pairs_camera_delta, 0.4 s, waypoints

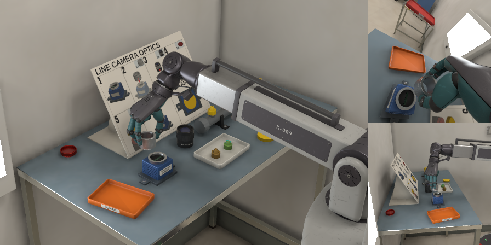R -109 44 1787, -1 86 51, -86 25 -44, 43, tips 15 16 122, 24 74 123, 6 74 123, -8 28 65, -17 31 57. Camera 1079, 1 -86 -51

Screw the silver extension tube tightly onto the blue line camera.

position x=+22 y=+18 z=+9 rotation rx=+0.0 ry=-2.9 rz=-2.0 grip=-15 thumb thumb_x=+1 thumb_y=+19 thumb_z=-4 index index_x=-1 index_y=-9 index_z=-1 middle middle_x=+0 middle_y=-9 middle_z=-2 ring ring_x=+0 ring_y=+0 ring_z=-1 little little_x=+0 little_y=+0 little_z=+1
